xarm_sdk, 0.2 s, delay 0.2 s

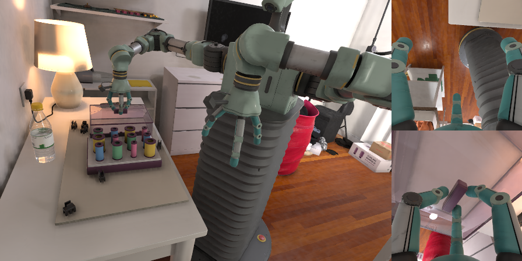R 284 -535 107, 0 0 -100, -55 -84 0, 33, tips 0 -24 147, 22 12 147, -21 12 147. L 443 93 268, 0 0 -100, 0 -100 0, 142, tips 0 82 147, 71 -41 147, -71 -41 147. Base. Camera 950 280 553, -77 -46 -45, -56 81 14
right.set_servo_cartesian([283.7, -534.7, 106.7, -179.8, 0.1, -33.3])
right.set_gripper_position(196)
right.move_thumb(0.0, -23.8, 146.8)
right.move_index(21.6, 12.2, 146.8)
right.move_middle(-21.3, 12.3, 146.8)
left.set_servo_cartesian([443.0, 92.6, 268.3, -179.9, 0.1, 0.0])
left.set_gripper_position(850)
left.move_thumb(0.0, 82.0, 146.6)
left.move_index(71.1, -41.0, 146.5)
left.move_middle(-71.1, -41.0, 146.5)
base.move(0.0, 0.0, 0.0)

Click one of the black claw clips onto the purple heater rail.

right.set_servo_cartesian([283.7, -534.7, 106.8, -179.8, 0.1, -33.3])
right.set_gripper_position(0)
right.move_thumb(0.0, 0.8, 134.5)
right.move_index(-7.4, -4.7, 129.3)
right.move_middle(7.8, -4.9, 129.4)
left.set_servo_cartesian([443.0, 92.6, 268.2, -180.0, 0.0, 0.0])
